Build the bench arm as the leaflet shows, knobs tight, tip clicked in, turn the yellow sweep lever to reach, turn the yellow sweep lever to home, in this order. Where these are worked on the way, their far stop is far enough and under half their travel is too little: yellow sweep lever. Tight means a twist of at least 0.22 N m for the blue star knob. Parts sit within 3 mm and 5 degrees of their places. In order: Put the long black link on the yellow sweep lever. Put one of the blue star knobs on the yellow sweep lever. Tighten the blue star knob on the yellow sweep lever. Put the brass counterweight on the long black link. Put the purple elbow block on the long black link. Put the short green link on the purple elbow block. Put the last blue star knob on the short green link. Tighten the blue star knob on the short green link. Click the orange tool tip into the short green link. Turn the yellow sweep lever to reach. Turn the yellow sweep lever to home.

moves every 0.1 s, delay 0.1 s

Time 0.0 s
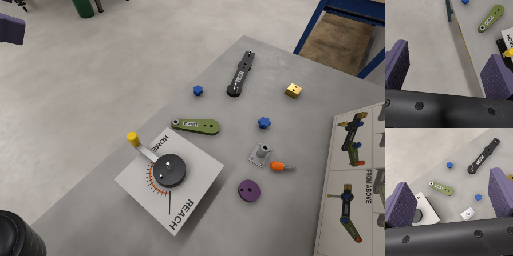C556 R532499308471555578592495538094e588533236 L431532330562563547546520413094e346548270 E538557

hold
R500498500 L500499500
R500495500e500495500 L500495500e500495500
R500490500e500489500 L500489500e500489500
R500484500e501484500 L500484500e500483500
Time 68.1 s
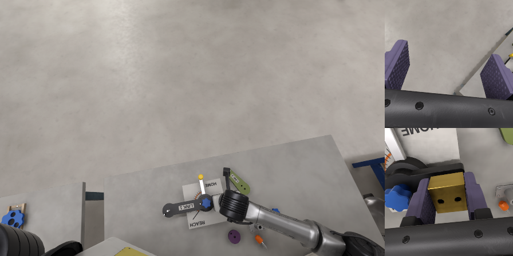C568 R529690250498600509598501518038e604633214 L406529308545563564570520431094e342545226 E520569

R500506500
R500504500
hold
hold
R500502500500500500514
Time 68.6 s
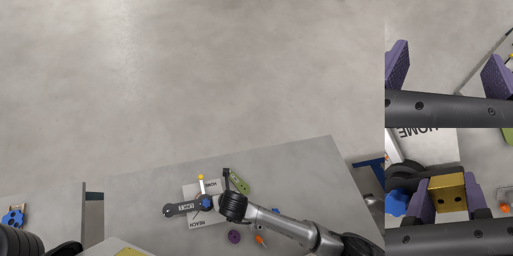C568 R529691250498600509598500518038e604634213 L406529308545563564570520431094e342545226 E520569

R500502500500500500512
hold
hold
hold
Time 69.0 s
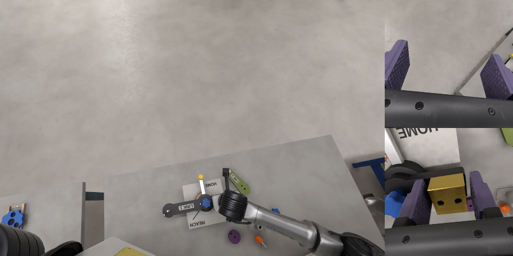C568 R529692250498600509598500518050e604634213 L406529308545563564570520431094e342545226 E520569

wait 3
R500487500
R500474499500498500526
R502469497501489500500
R503473493502479500500
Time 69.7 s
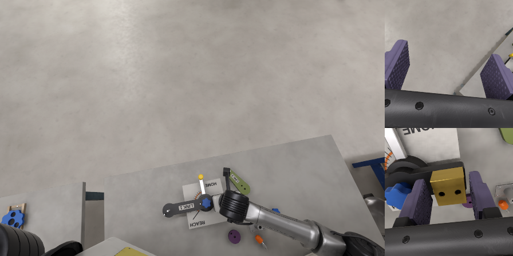C568 R529685250498600509598500521050e606631215 L406529308545563564570520431094e342545226 E520569

R504480488502470501500e518479506
R505487484503464502500e520477504
R505494484503461502500
R504498483502460503500
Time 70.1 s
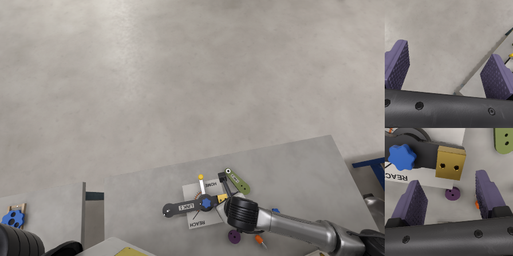C568 R531677245492599511579500561072e613623216 L406529308545562564570520431094e342545226 E520569

R504500484502460503500
R505501485502461503500
R504503485501461504500e512479505
R504504485500460504500e510479508
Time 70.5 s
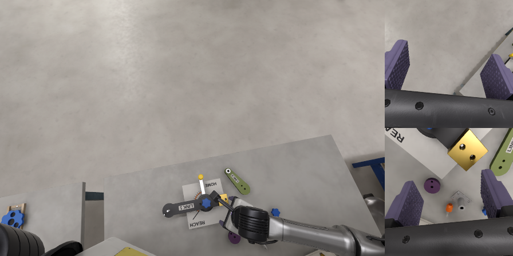C568 R532677238482598506533500595076e619615217 L406529308545563564570520431094e342545226 E520569

R505504485500460504500e508481510
R505505484500461504500e505483512
R505505484499461504500
R505505484498460503500
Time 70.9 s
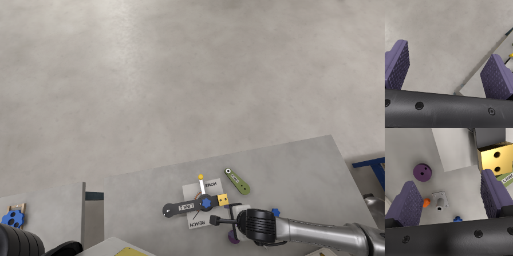C568 R534679231476597494476500597076e621607222 L406529308545563564570520431094e342545226 E520569

R505506485498460503500
R506507485498460503500e495495515
R506508485497460503500e495504506
R506508485496460502500e493506508
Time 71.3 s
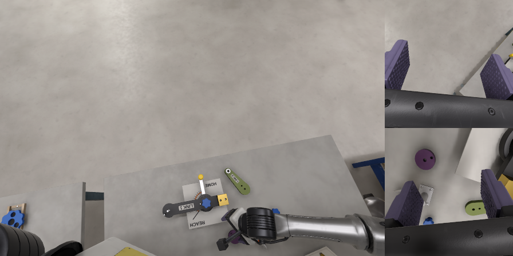C568 R537682225480596479426500568076e620606227 L406529308545563564570520431094e342545226 E520569

R506508486496461502500e491508510
R506509488497460501500e489509512
R507510487496460501500e487514508
R506510488496460500500e486516507
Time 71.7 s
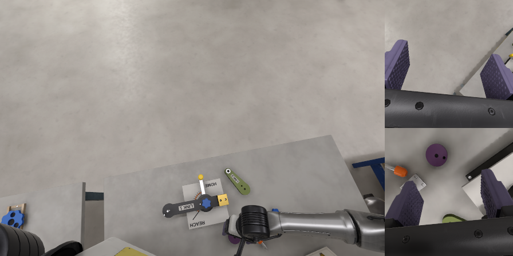C568 R539686219497594465400500509076e615609231 L406529308545563564570520431094e342545226 E520569

R506511489496461500500e484516509
R506512491497460499500e483518507
R506513493497460498500e482519506
R506513493497460498500e481520505
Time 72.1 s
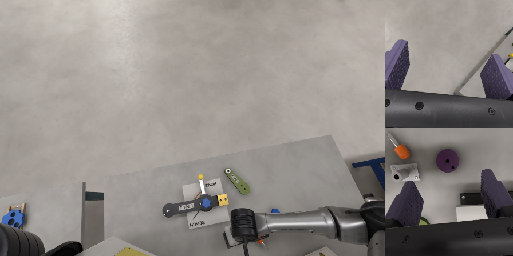C568 R542691215516592464409500460076e608617234 L406529308545563564570520431094e342545226 E520569

R506513494497461498500e481519503
R505514495497461497500e479518506
R504515497498461496500e475513515
R504516498499460496500e471511520
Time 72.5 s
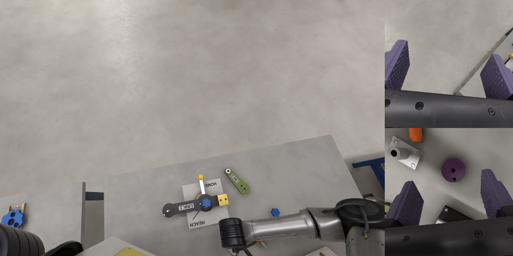C568 R544697213537589475445500416076e599624238 L406529308545563564570520431094e342545226 E520569

R504519499499462497500
R503521499499465497500
R501523500500474497500
R500522500500484498500e485511499
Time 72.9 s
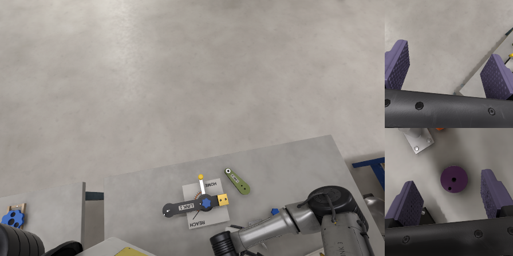C568 R546705212549587498495500400076e587628245 L406529308545563564570520431094e342545226 E520569

R500514499500493499500
R501505499500498500500
hold
hold
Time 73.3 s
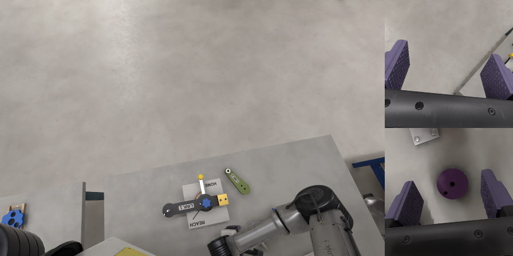C568 R545710212550587503505500400076e586630243 L406530308545563564570520431094e342545226 E520569

R503513500
R505525500500500500472e499509490
R505528499e499511488
R504523499e498509491
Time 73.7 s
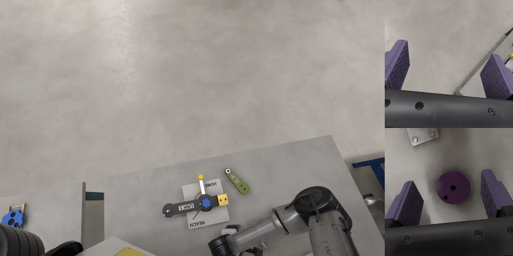C568 R547717212550586503505500400074e585633240 L406529308545562564570520431094e342545226 E520569

R502513500
hold
R500500500
R500500501500500500490
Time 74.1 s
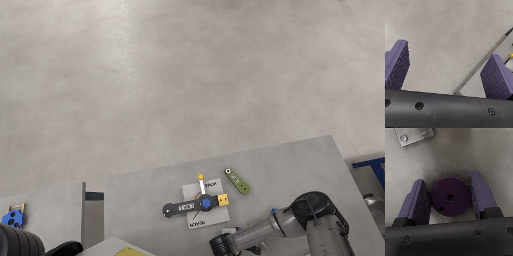C568 R548721212550587503505500400051e585634239 L406529308545563564570520431094e342545226 E520569

hold
hold
R500500500
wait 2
R499490500
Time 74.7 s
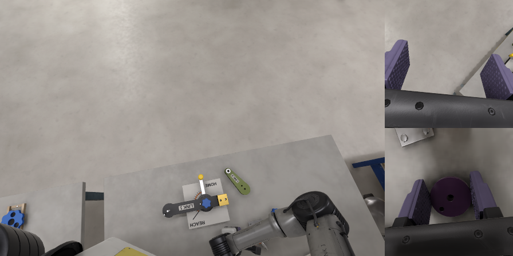C568 R548721212550587503505500400051e585634239 L406529308545563564570520431094e342545226 E520569

R498477499
R496461499
R494450499e510485510
R490444502e508484511
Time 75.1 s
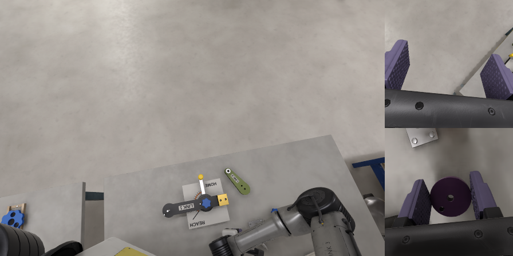C568 R546706212550587503505500400051e588629243 L406529308545562564570520431094e342545226 E520569

R486445505e502487513
R475451514e482486528
R463459523e461482543
R454468532e450480545
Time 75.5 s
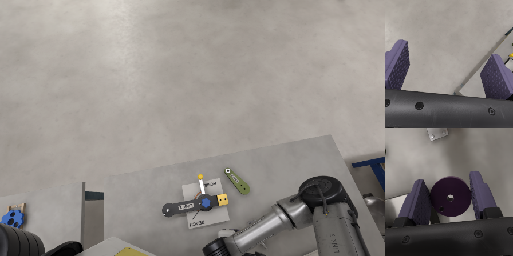C568 R536686217550587503505500400051e581623254 L406529308545562564570520431094e342545226 E520569

R451476534500502500500e448476542
R455484530500508500500e460482528
R462489526500516500500e472485518
R471494519500526500500e488491509
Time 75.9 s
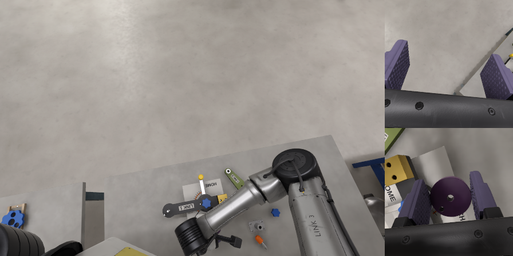C568 R518678230550586497494500400051e564615267 L406529308545563564570520431094e342545226 E520569

R476496514500534500500e501500500
R481498509500538501500
R484498507500539501500
R485498507500539500500
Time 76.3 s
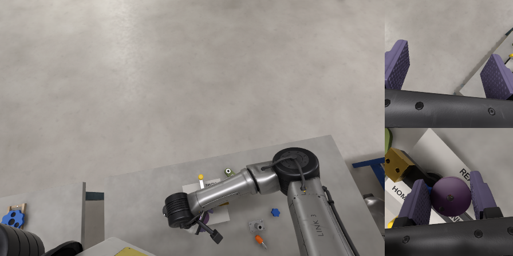C568 R509677235541587472444500417051e567617265 L406529308545563564570520431094e342545226 E520569

R484498508500539500500
R483499508500539500500
R484499508500539500500
R484499508500539500500
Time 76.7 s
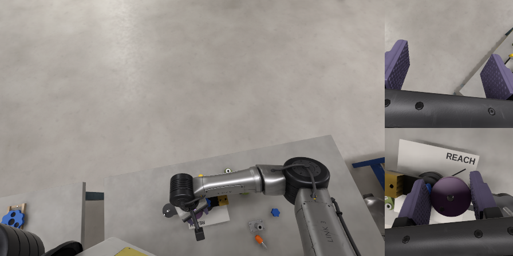C568 R502676238520586454408500460051e573621259 L406529308545562564570520431094e342545226 E520569

R483498508500539500500
R482498509500539500500e514515481
R482498510500539500500
R483498510500539500500
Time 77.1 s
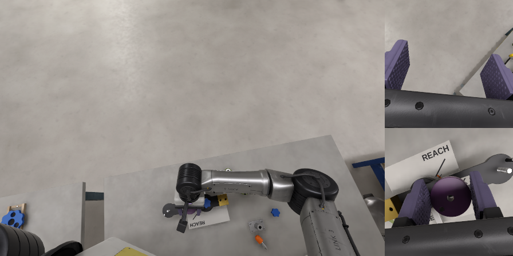C568 R495675242492586450401501516051e579627252 L406529308545563564570520431094e342545226 E520569

R483498510501539500500
R483498510501539500500
R483498511500539500500
R483497511500539501500
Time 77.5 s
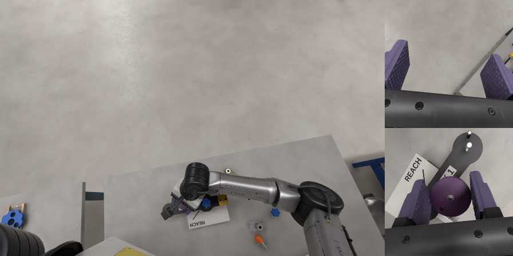C568 R488674246467587462426501567051e582632244 L406529308545563564570520431094e342545226 E520569

R483497512501539500500
R484497511501539500500
R484497511500539500500e492522472
R485497510500539500500
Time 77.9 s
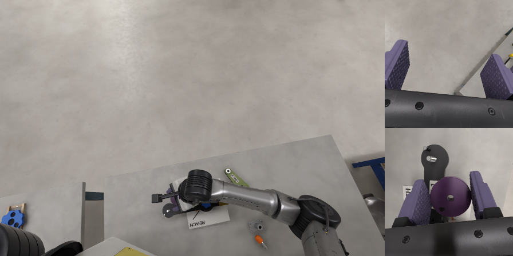C568 R481673251452587486473500596051e581640234 L406529308545562564570520431094e342545226 E520569

R484496510500539500500
R484495509501539500500
R486494506501538500500
R490495502500530500500
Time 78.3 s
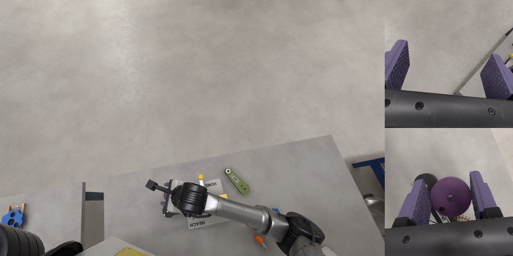C568 R475671255452586514529500596051e572649222 L406529308545562564570520431094e342545226 E520569

R494496499500521500500
R496496499501517499500e488506491
R495495497500516500500e502489527
R495495498500515500500e512466569
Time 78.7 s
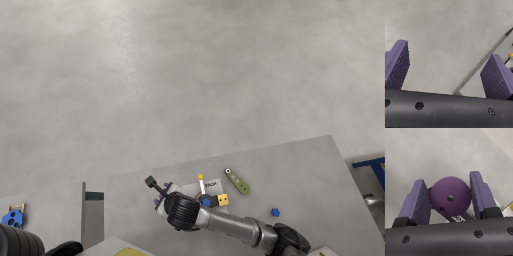C568 R472669254458586527555501584051e568651221 L406529308545563564570520431094e342545226 E520569

R500496499500515500500e510447591
R502498496499515499500e498440587
R503499493499516499500e485444571
R503498494499516499500e478456550
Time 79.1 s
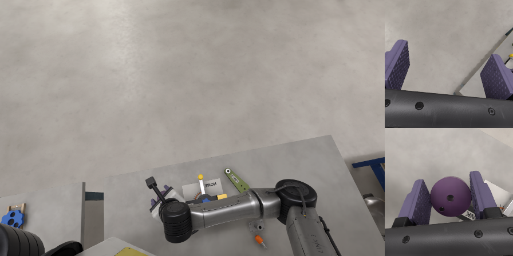C568 R472668253465586536572500569051e568629254 L406529308545563564570520431094e342545226 E520569

R504498493499519499500e474470534
R505498489499527499500e468485520
R506499485500534499500e465501507
R506505481500536500500e467513495
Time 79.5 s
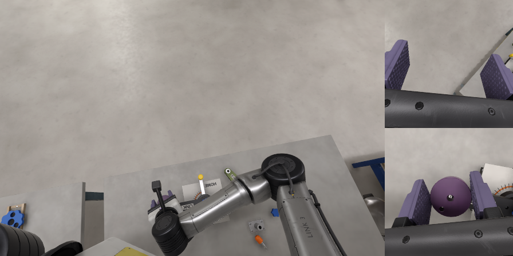C568 R474667248484587547595500532051e556622264 L406529308545563564570520431094e342545226 E520569

R505513482500532500500e473518488
R504519488500523499500e481514489
R502519494500514499500e488508494
R502512498e495504498
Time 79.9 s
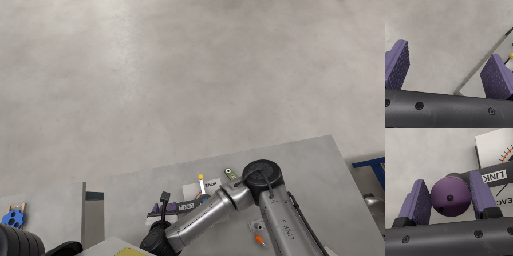C568 R476674244498586550600500504051e548628260 L406529308545563564570520431094e342545226 E520569

Re499501499
R500500499
hold
hold
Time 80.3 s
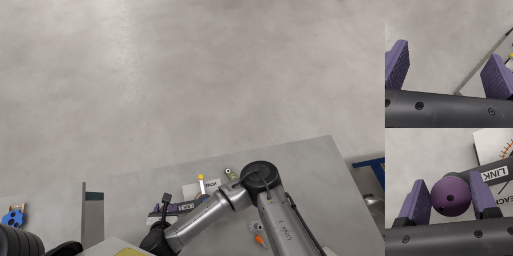C568 R476675243499587550600500502051e547628260 L406529308545563564570520431094e342545226 E520569

R500504500500501500500
R499507500500502500500e497500500
R499508500e496499501
R500507500e497498502
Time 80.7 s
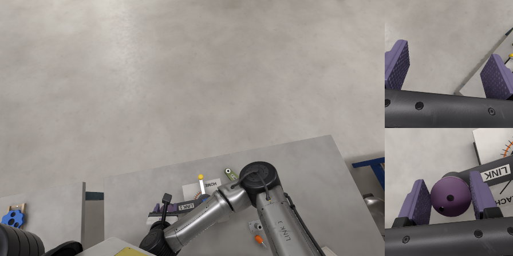C568 R476678243500587550600500501051e546628260 L406529308545563564570520431094e342545226 E520569

R501508500e498499501
R500509500e498499501
R500506500e498499501
hold
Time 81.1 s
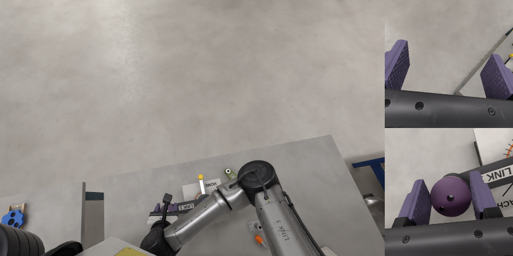C568 R476681243500587550600500501051e546628260 L406529308545563564570520431094e342545226 E520569

hold
hold
R500507500e498500500
R500515500e496499501
R500519500e494499501
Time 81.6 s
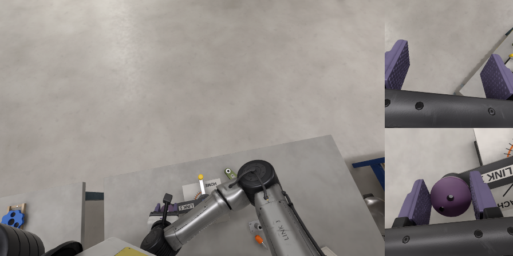C568 R476683243500587550600500501051e545627261 L406529308545563564570520431094e342545226 E520569

R499517500e494499501
R500514500e495500500
R500509500e497500500
R500504499e498500500
